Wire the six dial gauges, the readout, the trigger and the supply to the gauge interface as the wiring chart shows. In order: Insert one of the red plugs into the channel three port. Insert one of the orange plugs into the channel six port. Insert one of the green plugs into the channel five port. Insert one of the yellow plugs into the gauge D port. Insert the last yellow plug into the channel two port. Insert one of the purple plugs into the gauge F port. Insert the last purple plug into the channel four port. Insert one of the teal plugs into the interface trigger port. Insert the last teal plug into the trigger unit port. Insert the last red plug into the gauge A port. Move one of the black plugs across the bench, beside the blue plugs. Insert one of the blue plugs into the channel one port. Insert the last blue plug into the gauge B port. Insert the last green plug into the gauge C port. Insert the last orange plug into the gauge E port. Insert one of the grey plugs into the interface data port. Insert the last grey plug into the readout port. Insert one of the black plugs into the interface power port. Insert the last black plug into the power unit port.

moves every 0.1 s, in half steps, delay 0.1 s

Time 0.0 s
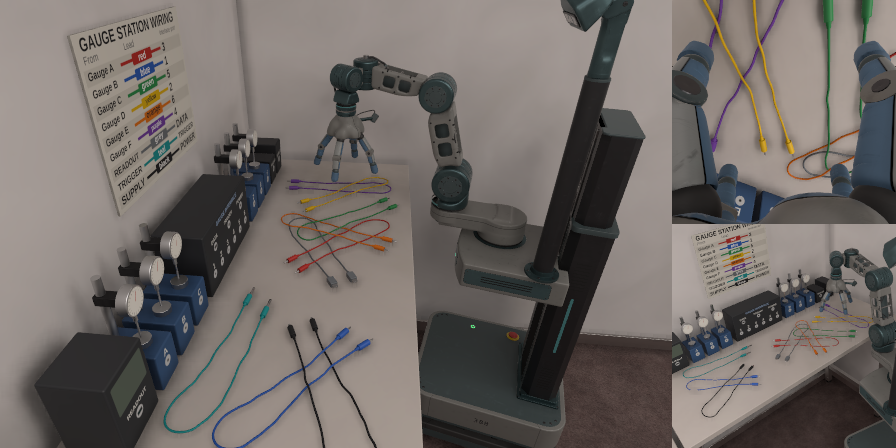C531 R507643578500600500466500406160t500407658i593500658m500593658r407500658e571587573

hold
R500496500e500496500
R500486500e500486500
R500472500e500472500
R500460500e503460497
R500448500e510454488
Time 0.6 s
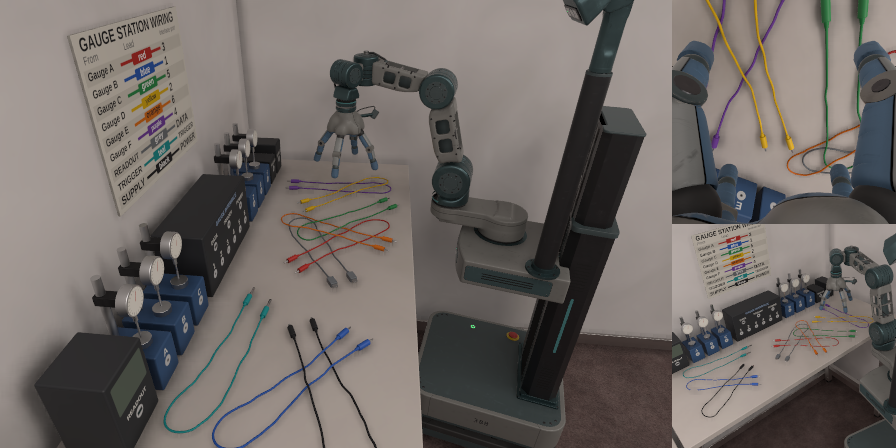C531 R507638578500600500466500406160t500407658i593500658m500593658r407500658e571582573

R500442500e516450484
R500444500e510452490
R500448500e503454497
R500452500e499456502
R500452500e497456500
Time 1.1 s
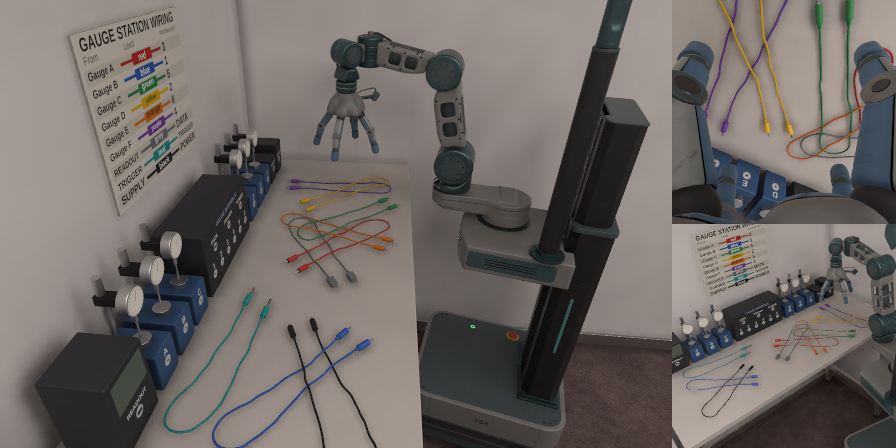C531 R507624578500600500466500406160t500407658i593500658m500593658r407500658e573568571

R499452502e497456500
R500452500e496456502
R500454500e496456505
R500452500e499456502
R500456500e493458505
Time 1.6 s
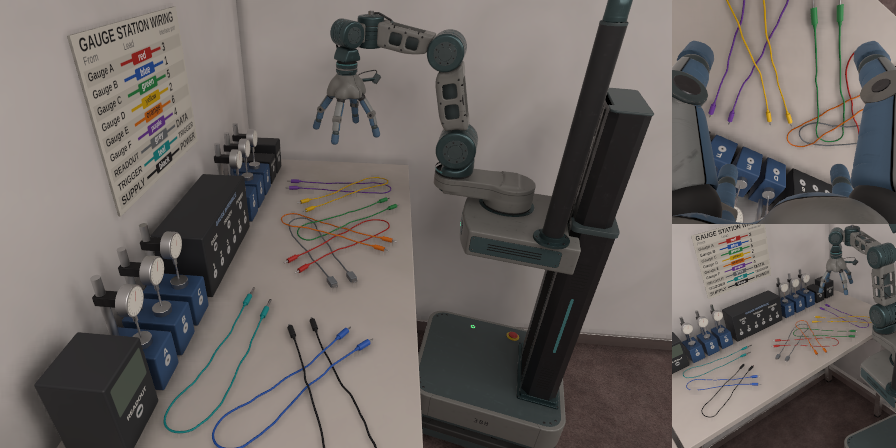C531 R507612578500600501466500406160t500407658i593500658m500593658r407500658e573556571

R500468500e480464517
R499482502e484478516
hold
hold
hold
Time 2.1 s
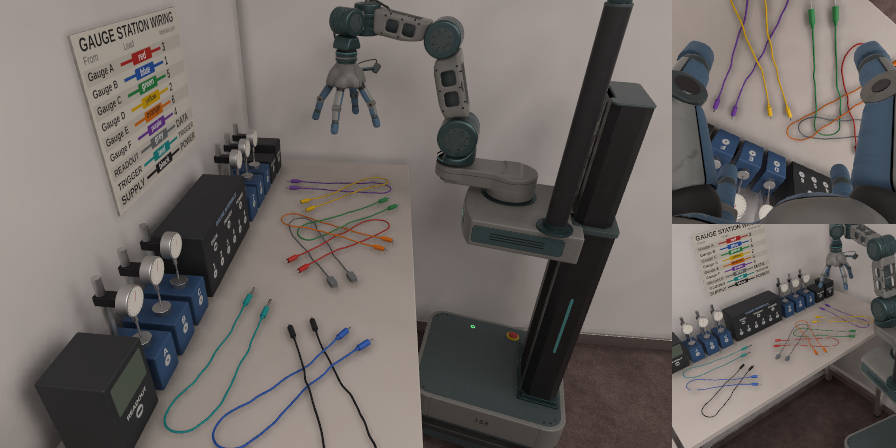C531 R506607578500600500466500406160t500407658i593500658m500593658r407500658e571551573

hold
hold
B500500501
B500500505
B500500511
B500500518
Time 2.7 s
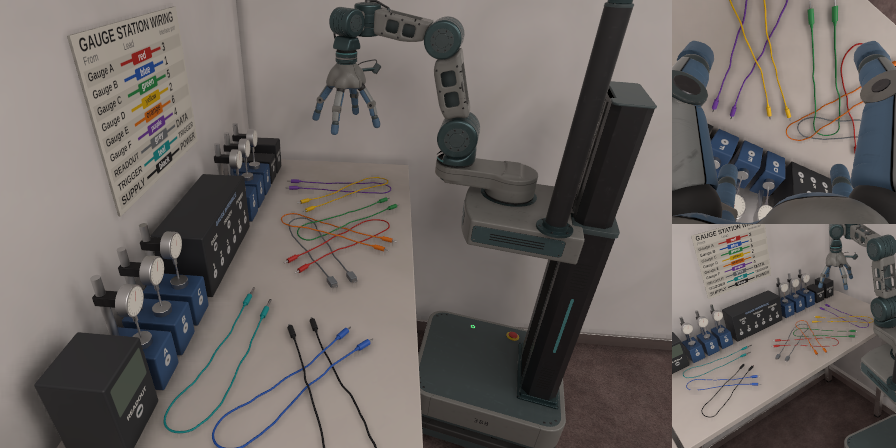C531 R506607577500600500466500406160t500407658i593500658m500593658r407500658e570551572

B500500524
B500500529
R501500498 B500500534
B500500540
B500500545
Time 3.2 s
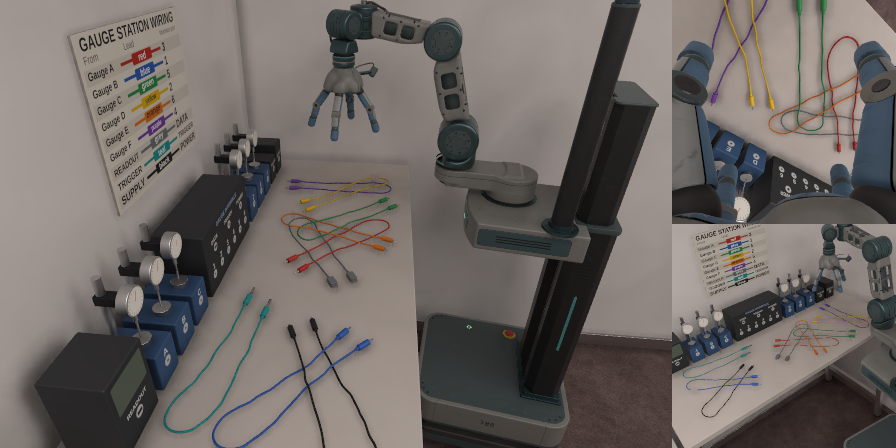C531 R504607564500600500475500403160t500407658i593500658m500593658r407500658e568551566

B500500550
R498500499 B500500555
B500500559
B500500563
R501498498 B500500567
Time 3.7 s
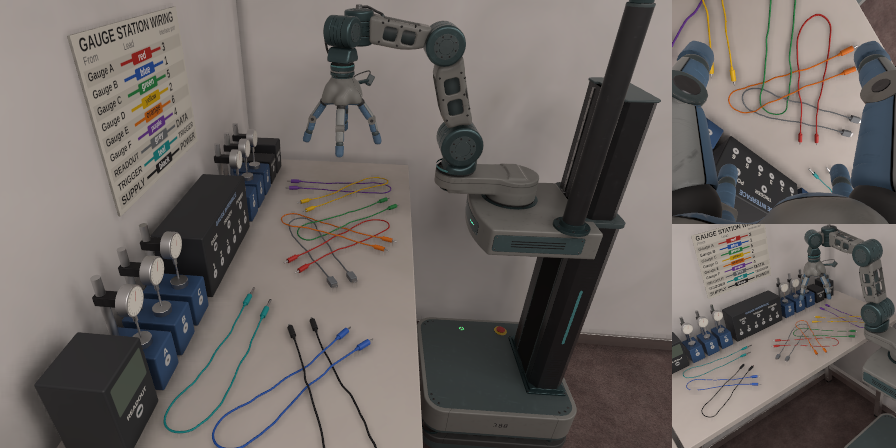C531 R504607533500600500497500400160t500407658i593500658m500593658r407500658e566551548

B500500571
B500500574
B500500577
B500500579
B500500581
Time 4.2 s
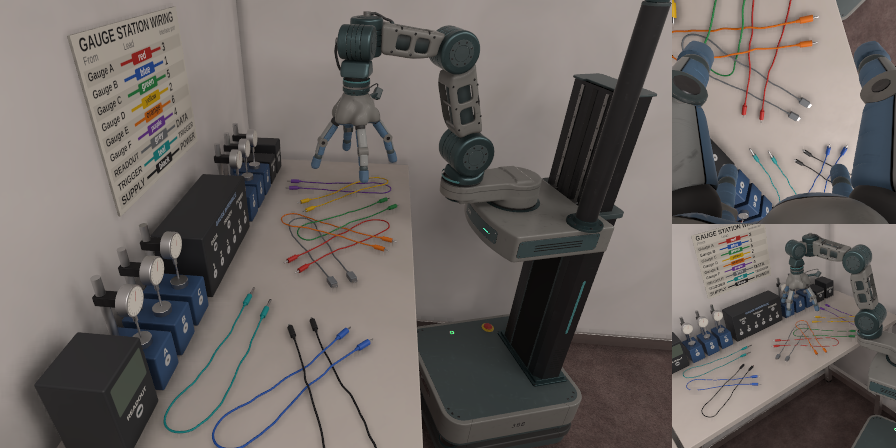C531 R512607500500600500522500402160t500407658i593500658m500593658r407500658e568551531

B500500583
B500500585
B500500585
B500500585
B500500585
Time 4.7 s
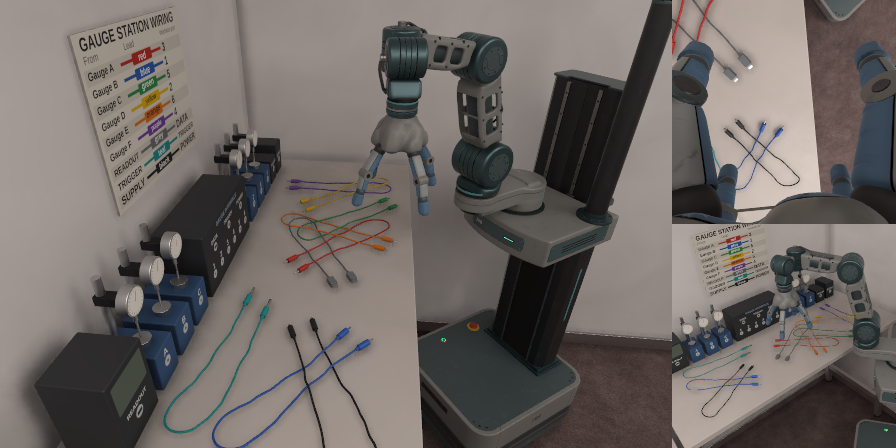C531 R536607459500600500554500416160t500407658i593500658m500593658r407500658e580551505

B500500585
B500500584
B500500582
B500500580
B500500577
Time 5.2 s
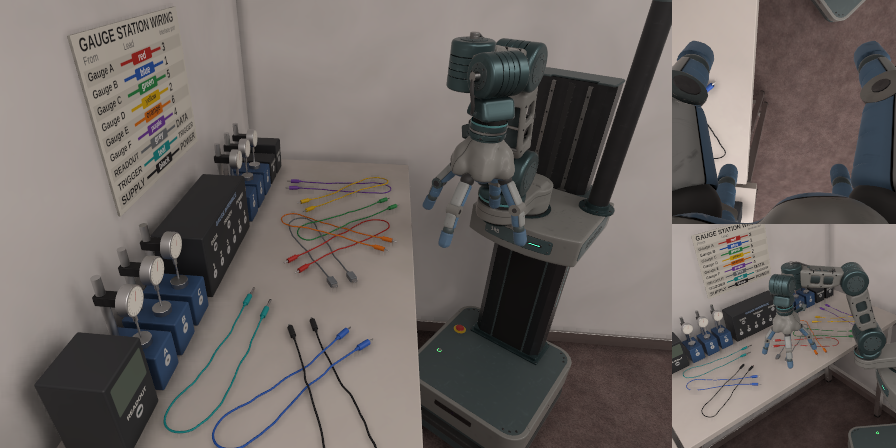C531 R570607430500600500578500437160t500407658i593500658m500593658r407500658e596551488

B500500575
B500500572
B500500569
B500500564
B500500560
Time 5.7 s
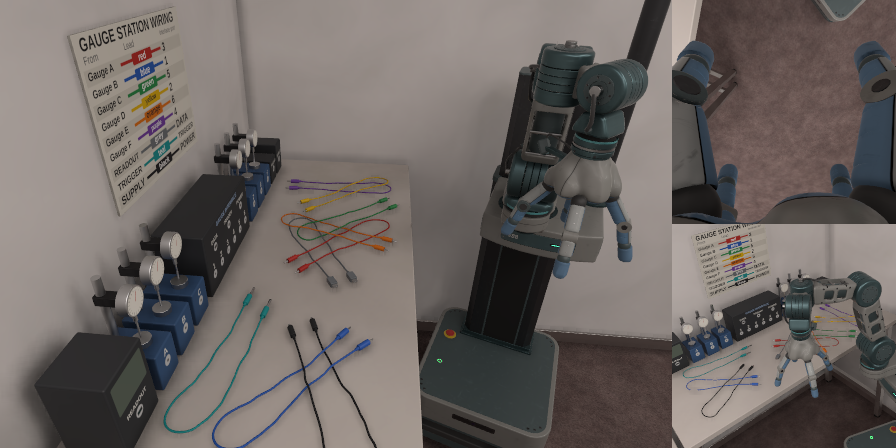C531 R602607416500600500591500459160t500407658i593500658m500593658r407500658e611551480

B500500556
B500500551
R499500502 B500500546
B500500541
B500500536
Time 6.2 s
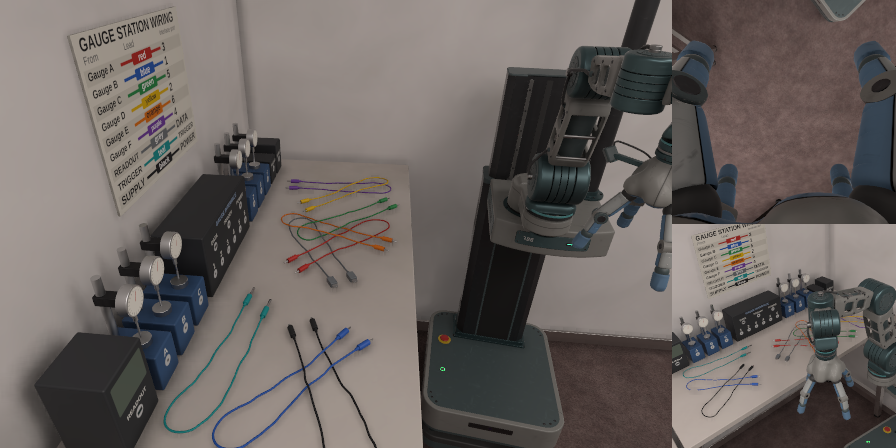C531 R632607411500600500598500480160t500407658i593500658m500593658r407500658e628551475

B500500530
R498500499 B500500524
B500500518
R497500500 B500500512
B500500507
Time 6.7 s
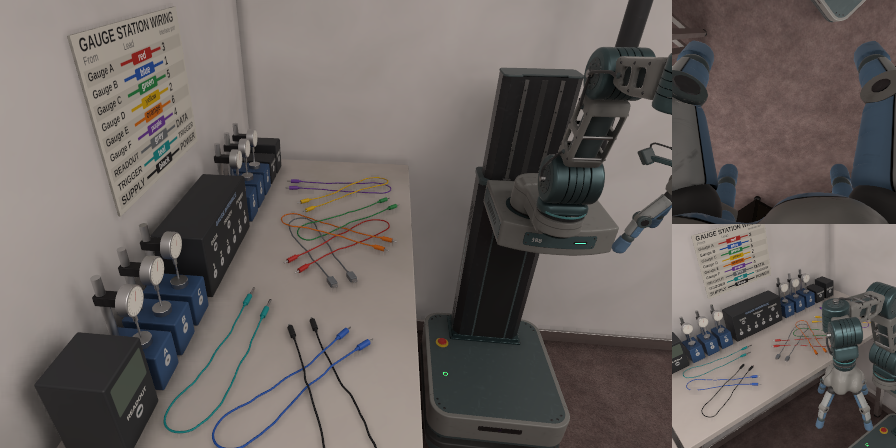C531 R644607411500600500599500489160t500407658i593500658m500593658r407500658e633551474

B504500502
B515500500
B530500499
B543500499
B551500500
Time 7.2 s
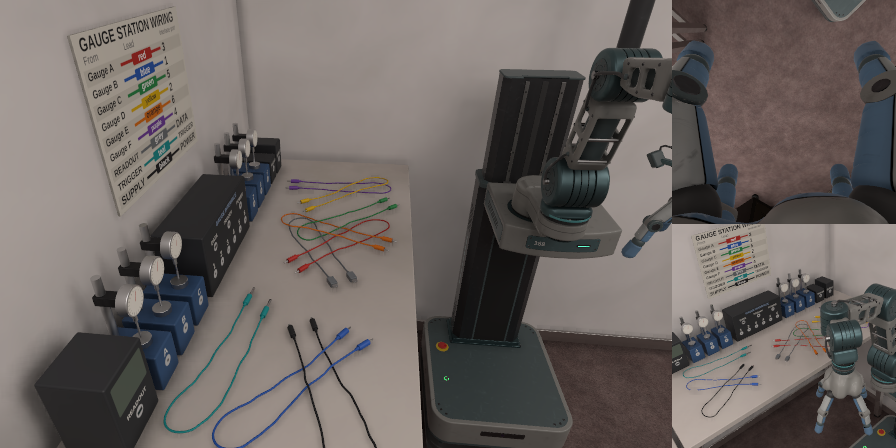C531 R645607402500600500600500490160t500407658i593500658m500593658r407500658e633551462

B555500500
B554500500
B547500500
B535500500
B520500500
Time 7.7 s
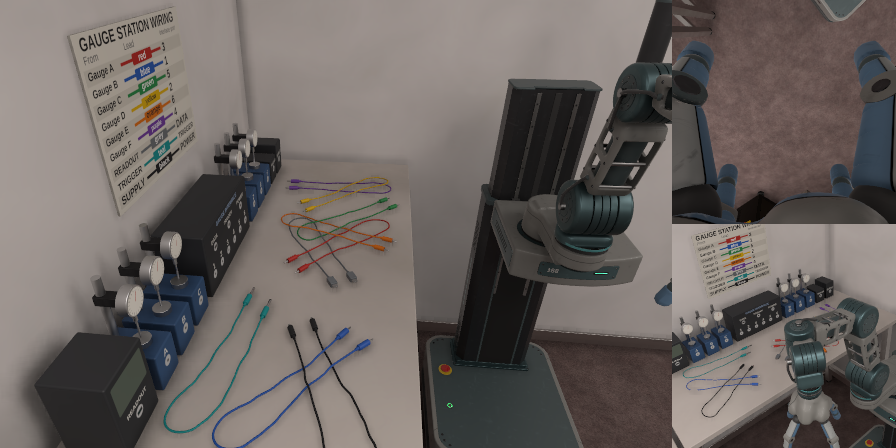C531 R642608374500600500600500490160t500407658i593500658m500593658r407500658e630551436

B507500499
B501500495
B502500488
B504500480
B506500473
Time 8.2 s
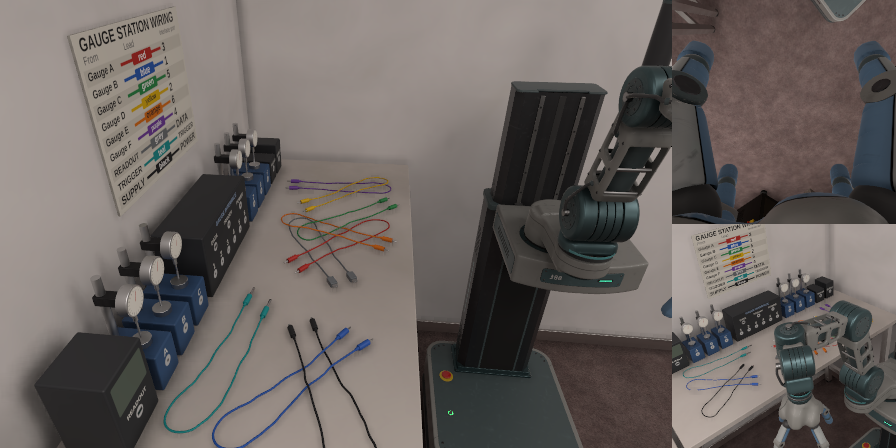C531 R639607370500600500599500488160t500407658i593500658m500593658r407500658e628551433

R497500500 B507500467
B508500462
B509500456
B511499450
B512499444
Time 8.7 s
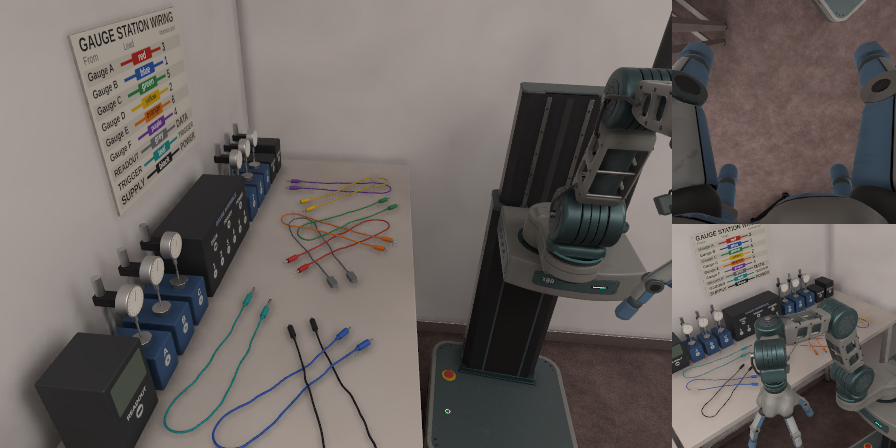C531 R621607367500600500597500476160t500407658i593500658m500593658r407500658e619551431

R497500500 B513499441
B515499437
B516499432
B516499428
B517499425
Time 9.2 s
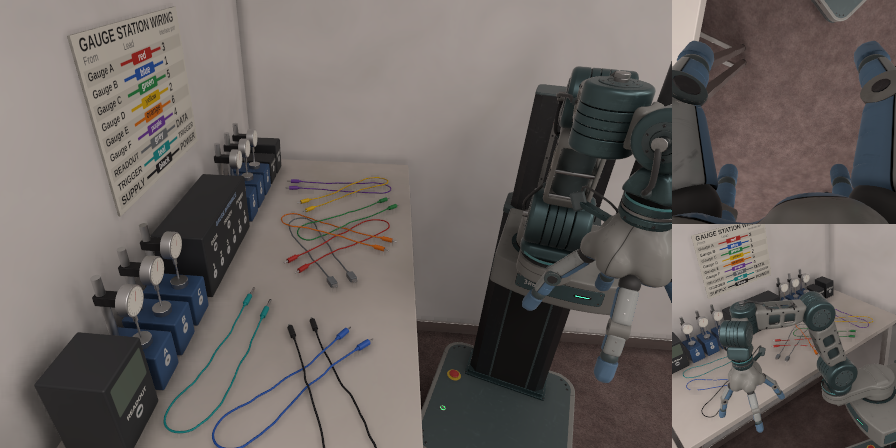C531 R586607368500600500589500454160t500407658i593500658m500593658r407500658e599551431

B517499422
B518498419
R499500502 B518498417
B519498418
B519498418
